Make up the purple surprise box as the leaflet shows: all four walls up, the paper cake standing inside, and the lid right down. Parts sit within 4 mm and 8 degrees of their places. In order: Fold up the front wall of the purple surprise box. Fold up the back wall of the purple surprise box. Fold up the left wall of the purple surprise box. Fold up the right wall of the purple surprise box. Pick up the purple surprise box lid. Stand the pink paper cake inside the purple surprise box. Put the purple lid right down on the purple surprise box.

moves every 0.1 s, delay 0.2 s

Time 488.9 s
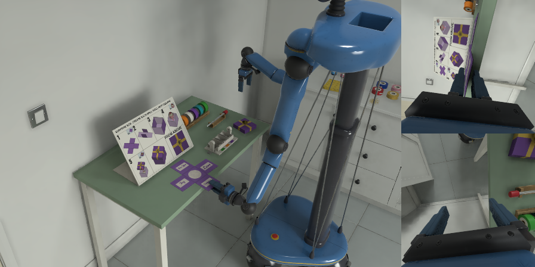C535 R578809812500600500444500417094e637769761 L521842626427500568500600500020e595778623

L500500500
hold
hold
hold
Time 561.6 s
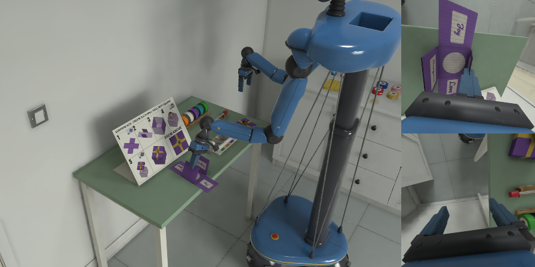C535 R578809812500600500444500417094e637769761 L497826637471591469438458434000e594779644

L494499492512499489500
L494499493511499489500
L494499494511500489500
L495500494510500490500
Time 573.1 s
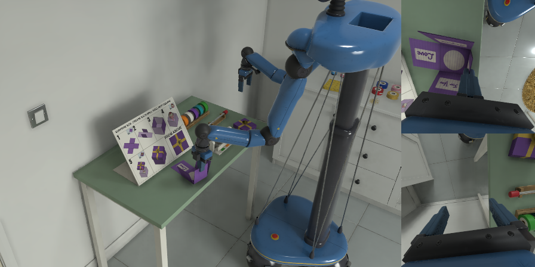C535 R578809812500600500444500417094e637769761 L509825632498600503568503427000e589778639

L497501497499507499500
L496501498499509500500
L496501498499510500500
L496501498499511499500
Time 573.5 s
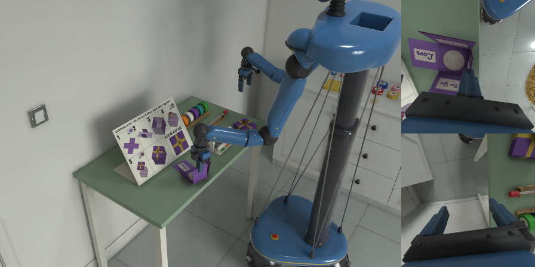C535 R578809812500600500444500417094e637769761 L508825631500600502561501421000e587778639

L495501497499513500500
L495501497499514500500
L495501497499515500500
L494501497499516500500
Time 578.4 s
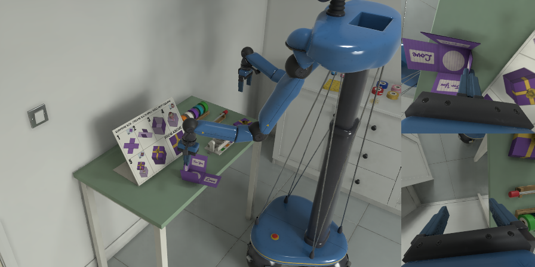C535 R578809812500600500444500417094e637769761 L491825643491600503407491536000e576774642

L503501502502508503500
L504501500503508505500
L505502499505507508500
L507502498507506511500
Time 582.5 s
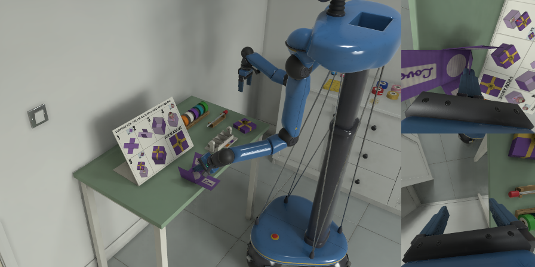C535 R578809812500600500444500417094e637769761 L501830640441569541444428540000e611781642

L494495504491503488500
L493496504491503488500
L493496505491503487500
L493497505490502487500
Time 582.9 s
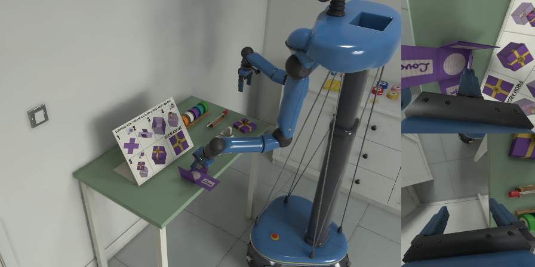C535 R578809812500600500444500417094e637769761 L499828642455583533435444551000e603781640

L493497505490502488500
L494498506491503488500
L494498507491503488500
L495499507491502488500
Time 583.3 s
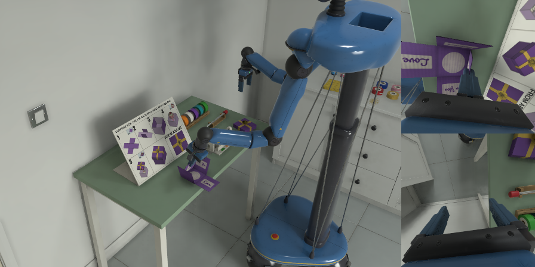C535 R578809812500600500444500417094e637769761 L496826644473594521428466560000e591779639

L495499507491502489500
L495500506491502490500
L494501506492502490500
L495501506493501491500
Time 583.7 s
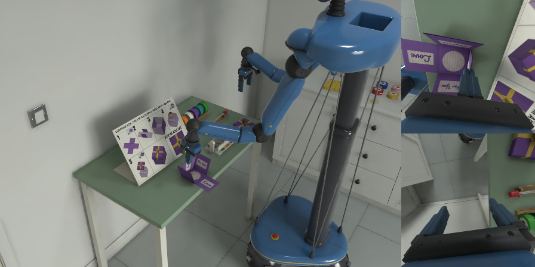C535 R578809812500600500444500417094e637769761 L493825647491599507426488566000e578775642

L495502505494501492500
L496502504494501493500
L496502504495501494522
hold
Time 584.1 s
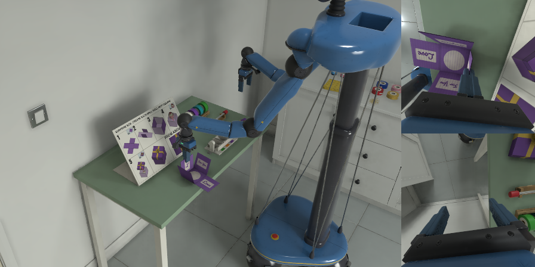C535 R578809812500600500444500417094e637769761 L491825649505600495427507568000e568770645

hold
hold
hold
L500500500
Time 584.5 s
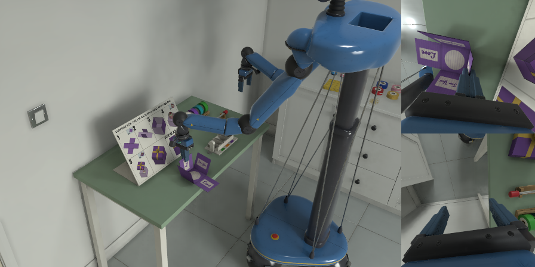C535 R578809812500600500444500417094e637769761 L490825650510599490428515568012e564768647

hold
hold
L500495500
L499490500501500501500
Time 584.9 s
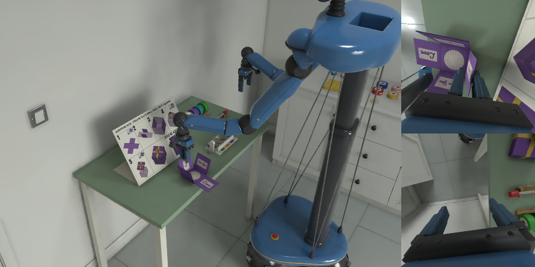C535 R578809812500600500444500417094e637769761 L490825650510599490428514568022e564768647

L498488501
L497488502501500501500
L497488502501500501500
L498490501501500502478
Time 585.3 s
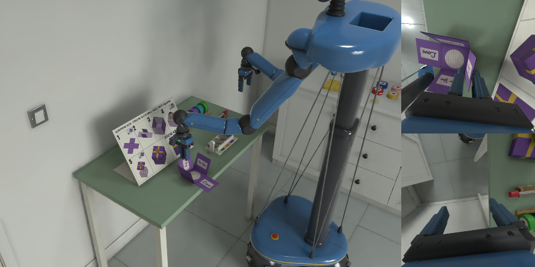C535 R578809812500600500444500417094e637769761 L489821651509599491428512568022e564768647

L499496501503500504500
L500500501505500505500
L500501500504500503500
hold
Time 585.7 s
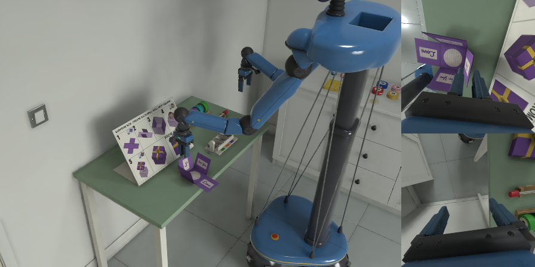C535 R578809812500600500444500417094e637769761 L489818651504600495427507569022e565768646

hold
hold
hold
hold
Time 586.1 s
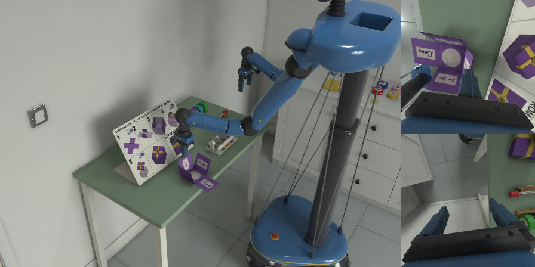C535 R578809812500600500444500417094e637769761 L488819651503600497427504569000e566769646

hold
L500501502
L499502504
L499504503
L500505500
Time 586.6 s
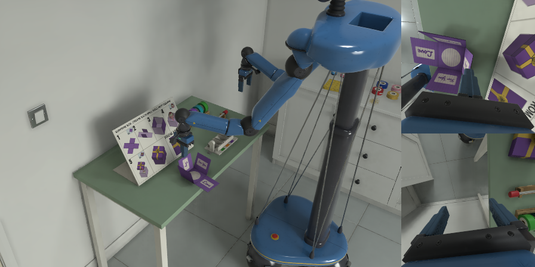C535 R578809812500600500444500417094e637769761 L488819652503600497427504569000e566769646

L502503499500500501500
L503500497
L505500495501500501500
L507500494
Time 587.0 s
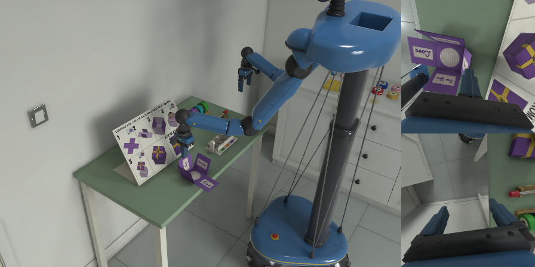C535 R578809812500600500444500417094e637769761 L488820652502600497427503569000e566769646

L508501493501500501500
L508501492501500501500
L509502491501500501500
L509503490
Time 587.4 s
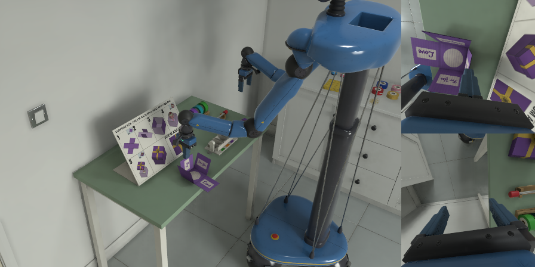C535 R578809812500600500444500417094e637769761 L491820650500600499427501569000e570771645

L510505490
L510506491
L507505494
L502504498
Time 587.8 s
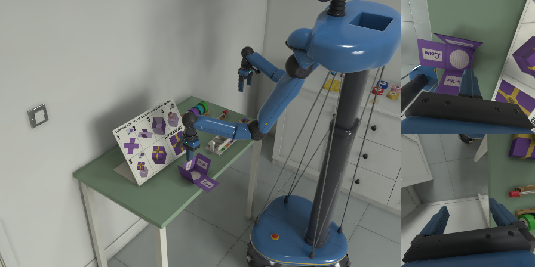C535 R578809812500600500444500417094e637769761 L495820646499600500427499569000e574773643

hold
hold
L504505496
L508508491
L510510490
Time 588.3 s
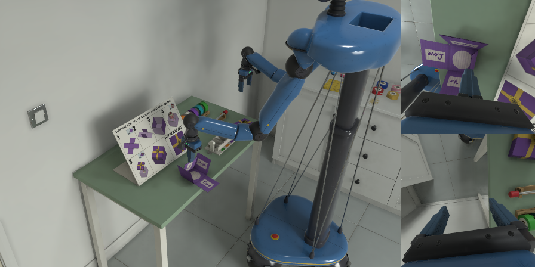C535 R578809812500600500444500417094e637769761 L497821644499600500427500569000e576774642

L510510491
L509508491
L509508492
L508509493
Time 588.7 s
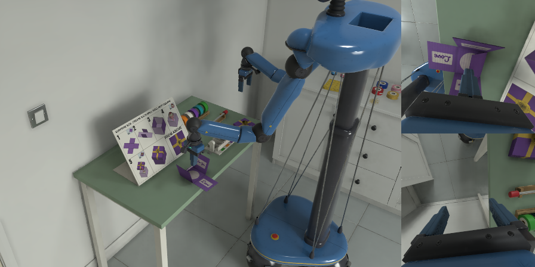C535 R578809812500600500444500417094e637769761 L501824641500600500427500569000e580776641

L508511493
L507511493
L506510495
L505510496
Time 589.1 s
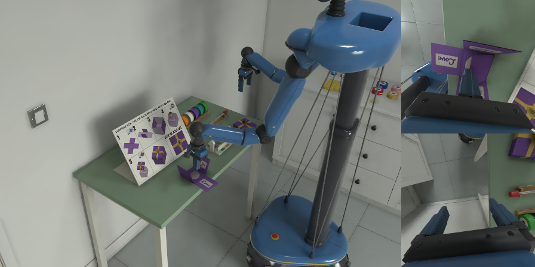C535 R578809812500600500444500417094e637769761 L504828637499600500427500569000e584777640

L504510497
L503509498
L502508498
L502506499
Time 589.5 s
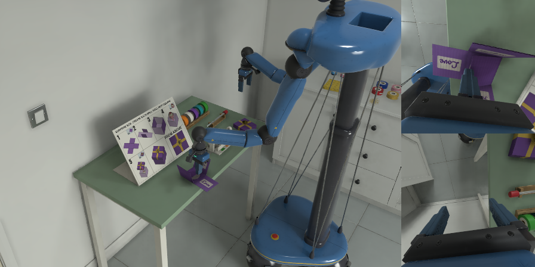C535 R578809812500600500444500417094e637769761 L506833635500600500427500569000e587778640

L501504499
hold
hold
hold
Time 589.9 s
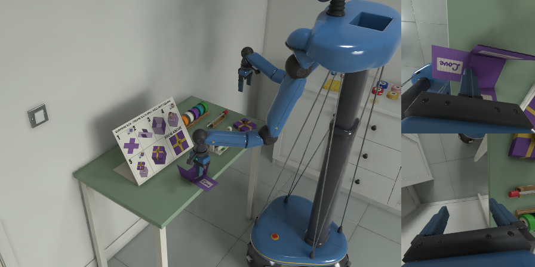C535 R578809812500600500444500417094e637769761 L507836635500600500427500569000e587778640

L499497501
L498493502
L497490502
L496488503
L495487504
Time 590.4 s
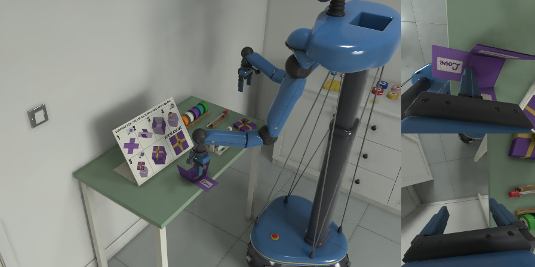C535 R578809812500600500444500417094e637769761 L507835635499600500427500569000e587778640

L495488505
L494487506
L492486508
L491487509
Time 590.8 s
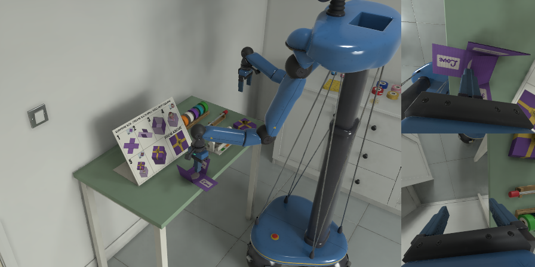C535 R578809812500600500444500417094e637769761 L505829637499600500427500569000e585777640

L491489509
L491491509
L489492509
L489493509
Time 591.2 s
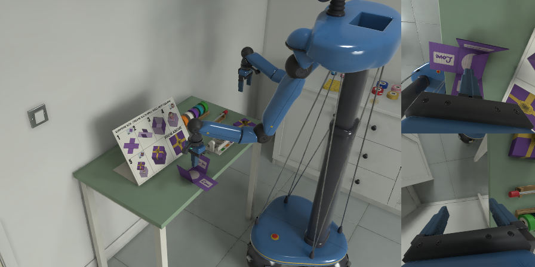C535 R578809812500600500444500417094e637769761 L501824640499600500427500569000e581776641

L489494510
L490495511
L491497511
L492498509
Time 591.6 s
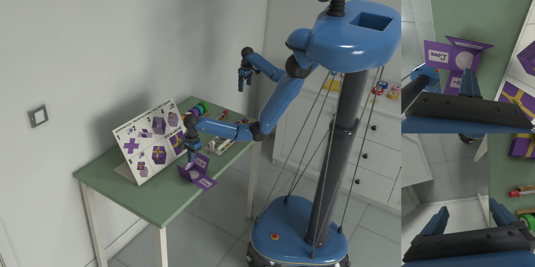C535 R578809812500600500444500417094e637769761 L496821645500600500427500569000e576774643

L493499508
L494499506
L495498504
L497495502
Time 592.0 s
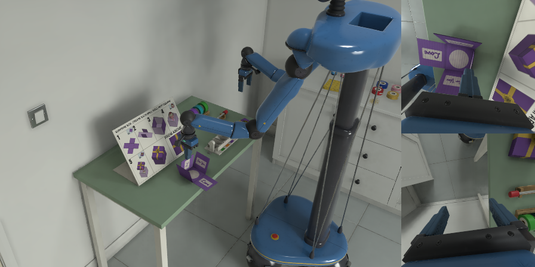C535 R578809812500600500444500417094e637769761 L492820649500600500427500569000e572772644

L499492501
L500493500
hold
hold
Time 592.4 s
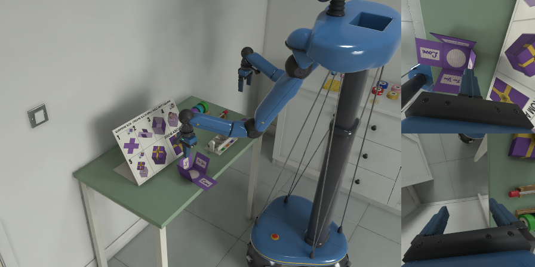C535 R578809812500600500444500417094e637769761 L491818650499600500427500569000e570771644

hold
L501494497
L503488494500499502514
L505488490501495504506
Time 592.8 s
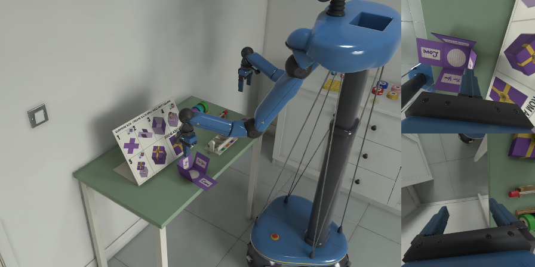C535 R578809812500600500444500417094e637769761 L491817650500600500427500569000e570771645

L507490486503491505508
L510495484504488505500
L512499483504486505510
L513502484505484504500
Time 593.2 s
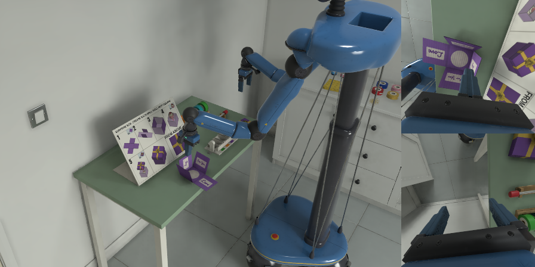C535 R578809812500600500444500417094e637769761 L493812645493600502421493561002e574773643

L513503486506484502504
L514504487506484501500
L515504488505484501504
L515504490506485501500
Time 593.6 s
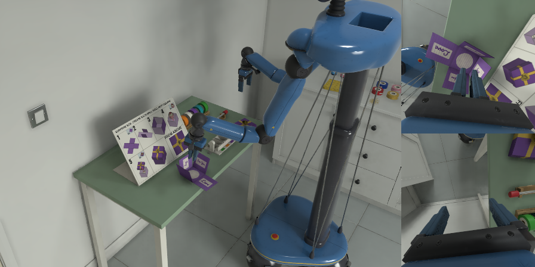C535 R578809812500600500444500417094e637769761 L499813638487599508410485540014e583776640

L514504490506485501503
L514503491506484500500
L514502493507485500504
L513501493507485500500
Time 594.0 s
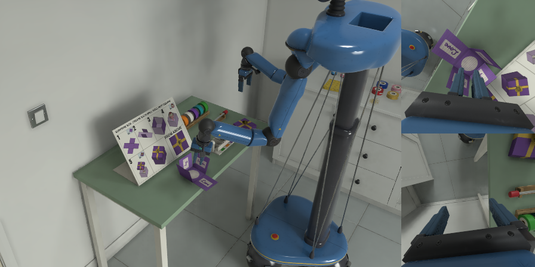C535 R578809812500600500444500417094e637769761 L506815634483598513403481516021e591779638

L512501493507485499503
L512500493507485499500
L511500493507485499503
L510500494507485499500
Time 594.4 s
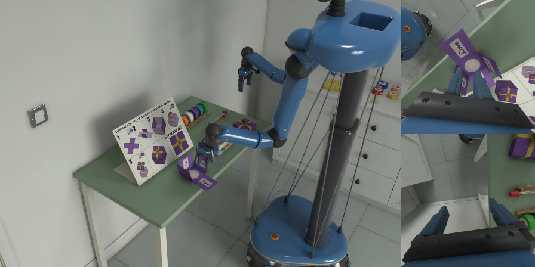C535 R578809812500600500444500417094e637769761 L511815631480596520402482491028e597780638

L510500495507485500503
L510500495507485500500
L510500496508485499500
L508499496508485499500
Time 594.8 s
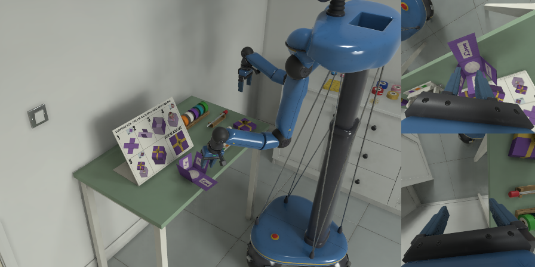C535 R578809812500600500444500417094e637769761 L516815628475594525407485466034e603781639

L507499497508485499504
L505498496508486499500
L505498495509486499500
L504498495509486499500
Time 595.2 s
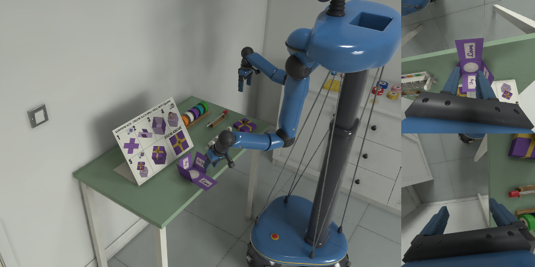C535 R578809812500600500444500417094e637769761 L519815626470591530417491444038e607781640

L503497494509486499500
L501495493509486500500
L500494493509486500505
L500495492509486499500
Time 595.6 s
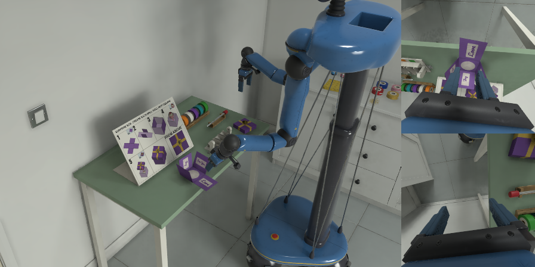C535 R578809812500600500444500417094e637769761 L521814624464587535431502427038e610781641

L500497491510487499500
L501499491511487498497
L501501492511487498500
L501502493511488498500
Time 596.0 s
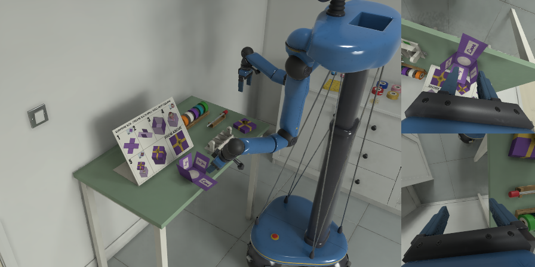C535 R578809812500600500444500417094e637769761 L521812620458581540448514416043e610781641

L502503494511488497500
L503503494511488497500
L503504494511488497500
L502505494512489496500
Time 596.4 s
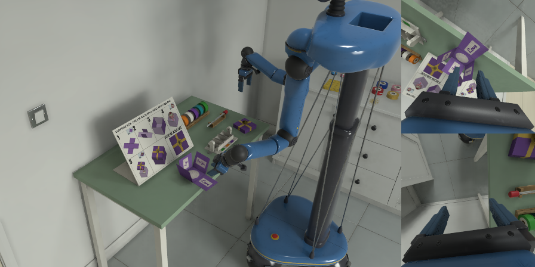C535 R578809812500600500444500417094e637769761 L521813617453576545466531411040e610781641

L502505494512489496500
L503506494512489496500
L504507495512490496500
L504507496512490497500
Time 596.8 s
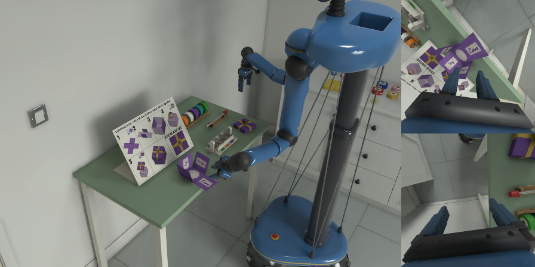C535 R578809812500600500444500417094e637769761 L522815615449570549484549414040e610781641

L504506496513490497500
L504507496513490496500
L504508497513490496500
L504508497513490496500
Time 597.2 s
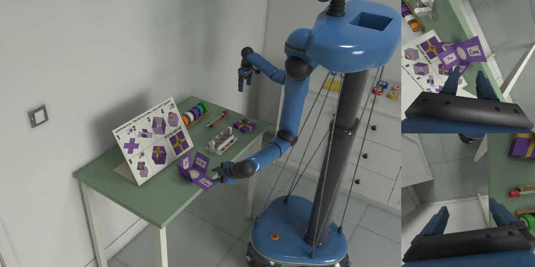C535 R578809812500600500444500417094e637769761 L524818613444563554499565424040e610781641

L504508498514491496500
L504508499514492497500
L505509500514492497500
L505510501514492497500
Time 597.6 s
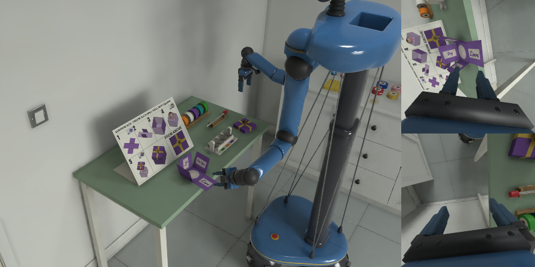C535 R578809812500600500444500417094e637769761 L526822612440555559514579440040e610781640

L505511503515492497500
L505512506515494497500
L505513508515495498500
L505514511516496499500
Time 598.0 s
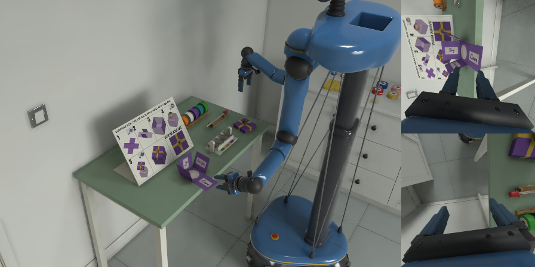C535 R578809812500600500444500417094e637769761 L528827613435544562524589462040e610781640

L504516512516497501500
L499518508515499505500
L495518502512499508500
L495514497507500510500
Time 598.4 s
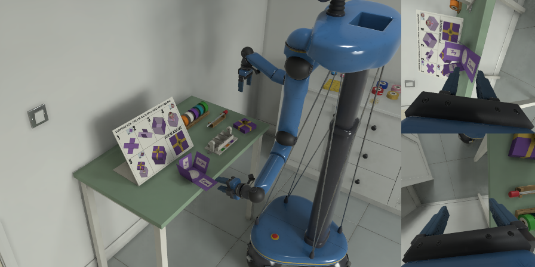C535 R578809812500600500444500417094e637769761 L530834617432528568525596486040e609781639

L496510496503500511500
L497506497501500510500
L498503500499500507500
L495504504500500505500
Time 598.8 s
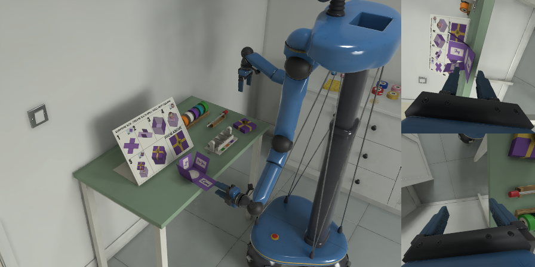C535 R578809812500600500444500417094e637769761 L527839616429509569509600496040e601779627

L491505509503500504492
L489504511503500502500
L488503511502500501484
L489502510501500501500
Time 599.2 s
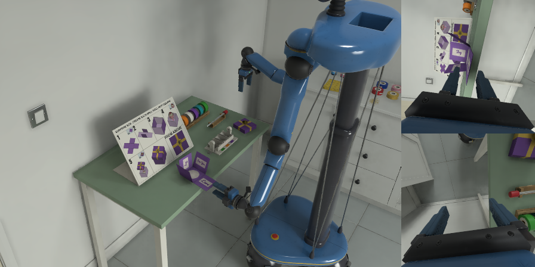C535 R578809812500600500444500417094e637769761 L524841619428502569501600498040e596777619

L492500509500500501492
L494499506
L496499504
L498500502
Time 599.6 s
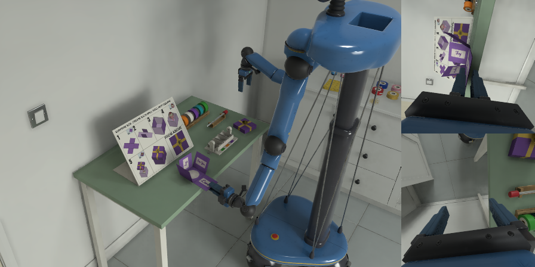C535 R578809812500600500444500417094e637769761 L520842623428500569500600499016e592776618

hold
hold
L500499500501500500484
hold
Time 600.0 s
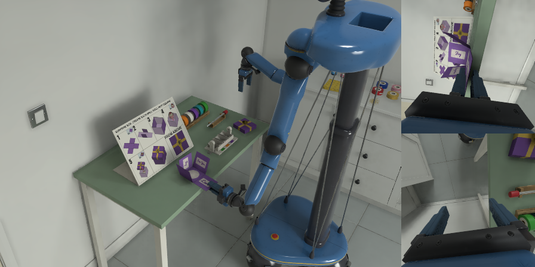C535 R578809812500600500444500417094e637769761 L519842624428500569500600499016e591776619

hold
hold
hold
hold
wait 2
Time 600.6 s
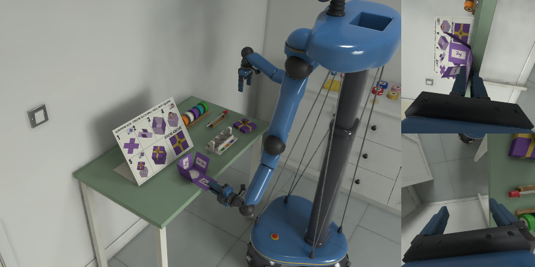C535 R578809812500600500444500417094e637769761 L519841624428500569500600500016e591776618

hold
hold
L501498500497500497500
L501496500494500494500
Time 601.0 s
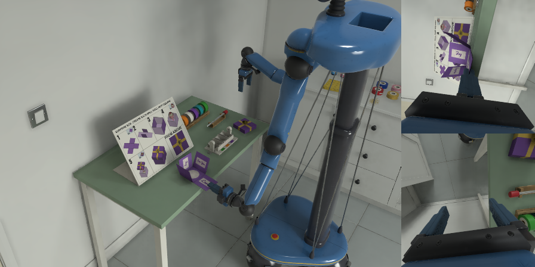C535 R578809812500600500444500417094e637769761 L519841624428500569500600500000e591776618

L502495501493500493500
L501494502493500492500
L501494502492500492500
L500493502492500492500
